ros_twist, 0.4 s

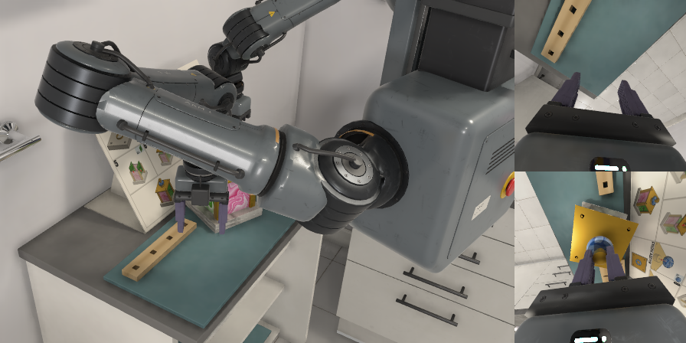R 498 11 198, 0 0 -100, 96 28 0, 25. L 354 205 150, 0 0 -100, -71 -71 0, 70. Camera -307 769 824, 58 -62 -53, -71 -70 6

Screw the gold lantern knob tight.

right_twist: {linear: {x: 0.002, y: -0.003, z: 0.000}, angular: {x: 0.00, y: 0.00, z: -2.03}}
right_gripper: {position: 0.021}
left_twist: {linear: {x: 0.000, y: 0.000, z: 0.000}, angular: {x: 0.00, y: 0.00, z: 0.00}}
left_gripper: {position: 0.070}
